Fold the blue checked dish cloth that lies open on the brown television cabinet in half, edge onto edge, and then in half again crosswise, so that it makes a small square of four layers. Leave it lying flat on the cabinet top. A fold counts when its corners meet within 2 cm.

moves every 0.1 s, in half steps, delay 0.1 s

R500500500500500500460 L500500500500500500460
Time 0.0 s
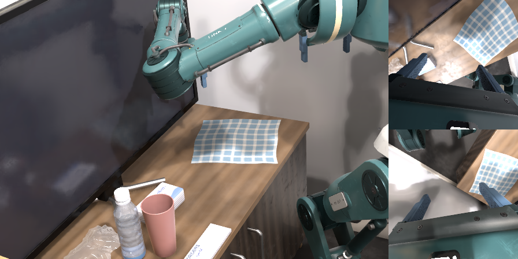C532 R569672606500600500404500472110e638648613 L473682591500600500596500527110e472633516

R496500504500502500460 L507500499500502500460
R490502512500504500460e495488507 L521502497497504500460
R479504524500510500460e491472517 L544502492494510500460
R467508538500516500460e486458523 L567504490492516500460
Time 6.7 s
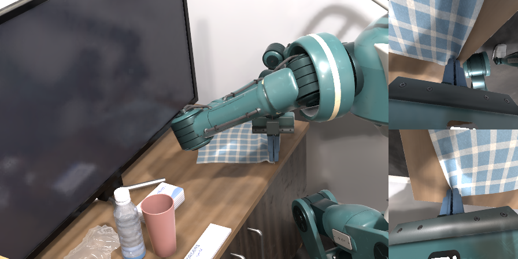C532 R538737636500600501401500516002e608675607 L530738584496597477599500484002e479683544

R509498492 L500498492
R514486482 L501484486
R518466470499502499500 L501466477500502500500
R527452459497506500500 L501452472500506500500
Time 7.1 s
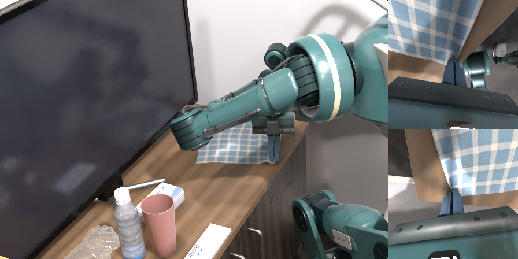C532 R540736634500600501401500516002e611677609 L530737582496597476599500484002e479682543

R535450446497514500500 L502450463500514500500e480462496
R541454441499524499500 L502454458499522501500e479460498
R543458437499530499500 L501460453497528500500e483466494
R540462440499532499500e536508513 L499464455499532499500e485466492
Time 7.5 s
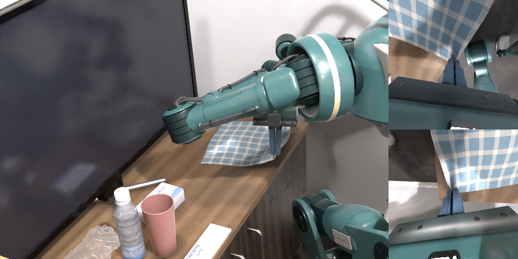C532 R547726624500600500403500526002e621681613 L530727575494597477597500474002e475676541

R528464450499530499500e522488515 L490466466500530500500e485466489
R509464468499524499500e506472516 L480466481499524501500
R479468495500516503500e487464512 L462470502499514501500
R458476516504508507500e474470504 L450476519500508500500
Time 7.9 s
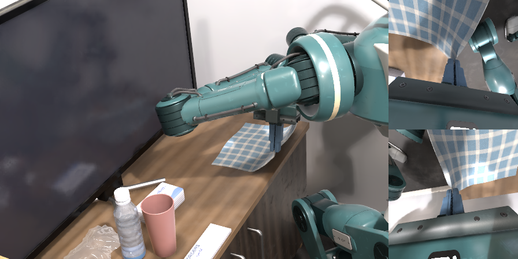C532 R553718614500600500411500545002e626679616 L528719568489597479589500455002e472669539

R448486529508504515500e477482499 L445486529
R448494529512502519500 L449494530
R461500522510500517500 L461498522
R475500514508500512500 L475500514500500500500
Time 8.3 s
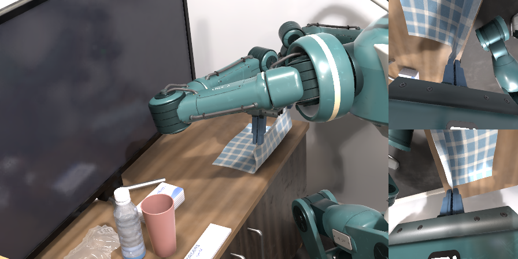C532 R543714618491599505413490549002e622675616 L517716573489597479587499452002e469664533

hold
hold
L500500500
hold
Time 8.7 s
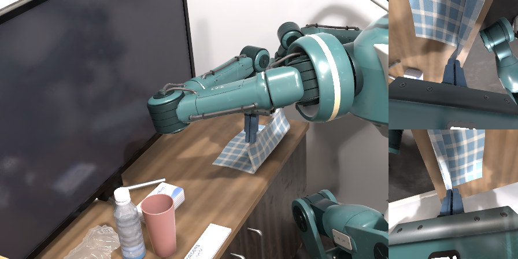C532 R540714620486599508414484548002e621675616 L514716574489597479588499452002e469663532

hold
hold
R490506507501500504500 L491506505
R480510513504500507500 L481510515
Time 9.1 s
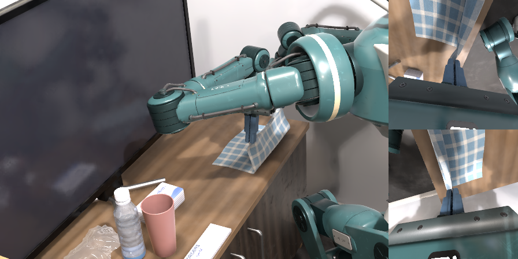C532 R540714620486599508414484548002e621675616 L514716574489597479588500452002e469663532

R464518522508500512500 L466518525499502501500
R450526532509502516500 L453524535
R446536536510502517500 L446534538500502500500
R446544536510500517500 L444542537
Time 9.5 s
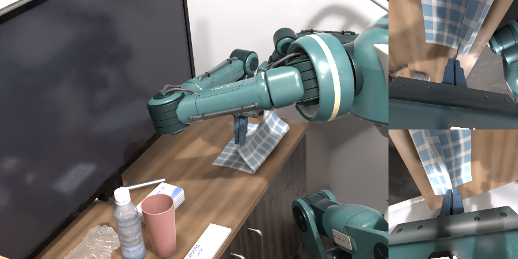C532 R531719625477596513416474548002e619676614 L506720580488597478587499451002e469663531

R449550533509500513500 L449552533501502501500
R456554529507500510500 L458556528
R466548522505500509500 L468552521
R477542516 L477544513
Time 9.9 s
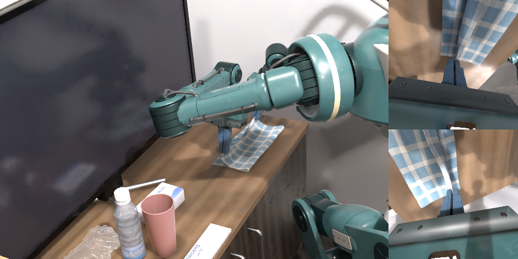C532 R521730632469593518419464546002e613679609 L495731587488597478587500450002e469666532

R485528508 L485530508
R491516505 L493518504
L497508500
R500502503500500500524 L499502499500500500524
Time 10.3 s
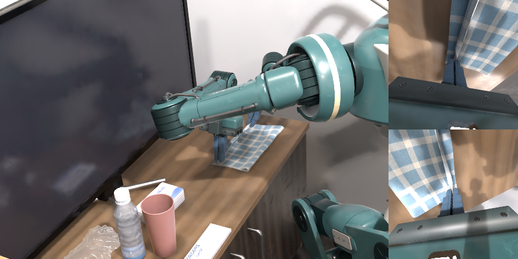C532 R518735633467593518419462546002e609680606 L492737588487597479587500450002e470668532

R501496501
R500492500 L500500500
R500490500 L500496500
R500488500 L500492500
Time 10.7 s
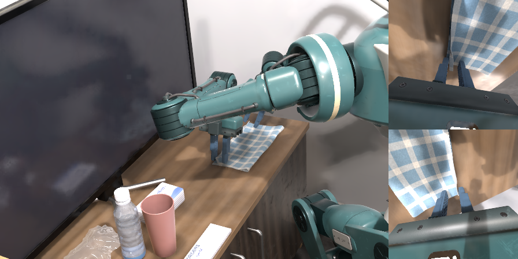C532 R518734634467593518419463546026e609679606 L492737588487597479587500450026e470668532

R503480497e508490512 L500482500
R506470492 L500472500500498500500
R514454479499500499500 L501460499501492499500
R523442463496500496500 L503456497503486500500
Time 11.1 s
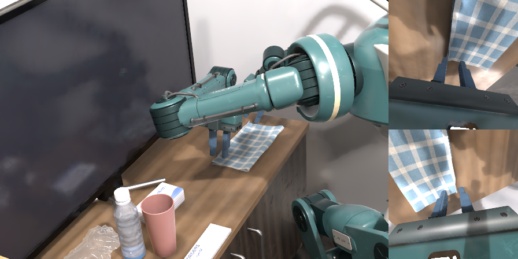C532 R519729632467593518419463546026e610678608 L492732588488597479587500451026e469667532

R535440446495500491500 L504466496504478502500
R546448431493500490500 L504482496504470502503
R552454423492500488500e523494517 L506490495506466500500e498488491
R555456420491500484500 L506492495506464500500
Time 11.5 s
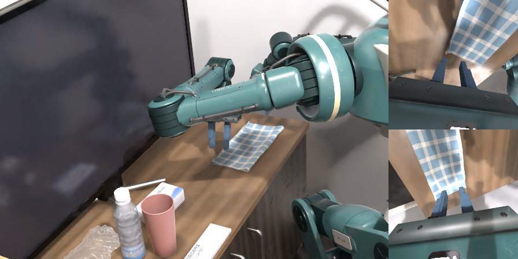C532 R527716620472595515418468547026e616677612 L493726587491598480595502468029e469664530

R553456419491500484500 L506492495507464502500
R553456419491502484500e505494506 L506492495507464502500
R553456419489500485500e502472514 L506490495506464500500
R553456419489500485500e502446523 L506492495506464500500
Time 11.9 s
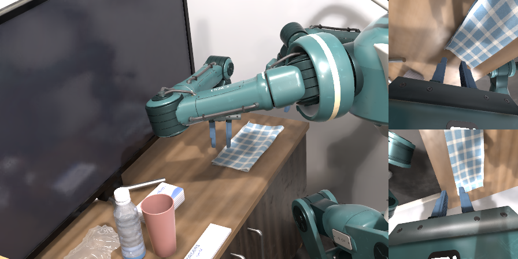C532 R539707603483598510415480549026e619676614 L494724586495598483600505495029e468662527

R556456419491500484500e500430524 L507492496506464500500
R556456419491500484500e496422520 L504492496507466502503
R552456423491500487500e495416515 L504492496506466503500
R546460429491500487500e497418511 L504494496504464502500
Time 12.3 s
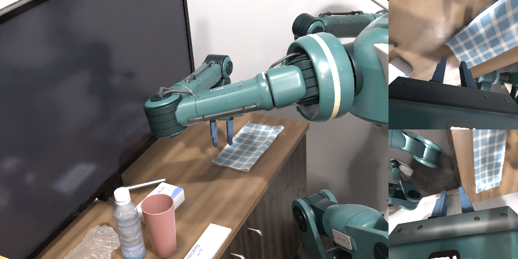C532 R551697586493600504413492549026e619662619 L496722585497599486598505521032e467661524

R537470445492500488500e497432506 L506494495506464500500
R524482464e496446501 L506496495507464502500
R511492482497500497500e499472501 L506502497507464502500
Re501492501 L504510496506466500500
